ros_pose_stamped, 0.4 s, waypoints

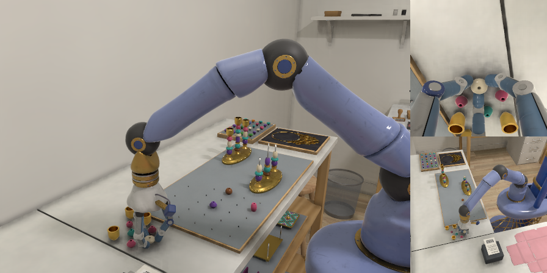R 560 220 840, 0 0 -100, 71 70 0, 21, tips 0 -18 147, 17 10 146, -16 9 146. Base. Camera 92 715 1330, 50 -80 -33, -85 -53 0
pose: {position: {x: 0.5604, y: 0.2202, z: 0.8398}, orientation: {x: -0.387, y: -0.922, z: -0.001, w: 0.001}}
gripper: {position: 0.0211}
thumb: {thumb_x: 0.0000, thumb_y: -0.0180, thumb_z: 0.1469}
index: {index_x: 0.0171, index_y: 0.0096, index_z: 0.1463}
middle: {middle_x: -0.0157, middle_y: 0.0088, middle_z: 0.1464}
base: {forward: 0.0000, left: 0.0000, turn_left: 0.000}

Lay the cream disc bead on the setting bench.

pose: {position: {x: 0.5599, y: 0.2199, z: 0.8338}, orientation: {x: -0.387, y: -0.922, z: -0.001, w: 0.000}}
gripper: {position: 0.0063}
thumb: {thumb_x: 0.0000, thumb_y: -0.0116, thumb_z: 0.1438}
index: {index_x: 0.0106, index_y: 0.0063, index_z: 0.1435}
middle: {middle_x: -0.0091, middle_y: 0.0042, middle_z: 0.1431}
base: {forward: 0.0001, left: 0.0005, turn_left: 0.000}
